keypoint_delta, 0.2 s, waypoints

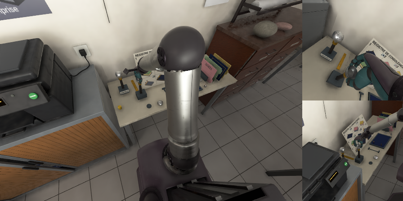R -86 580 579, -1 100 -1, -37 0 93, 38, tips 15 20 124, 24 72 125, 6 74 125, -10 43 56, -22 42 51. Camera 777, 0 82 57, 100 0 0

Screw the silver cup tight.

R499500501487499510517500489t503523494i498488497m500488496r500499500l500500500
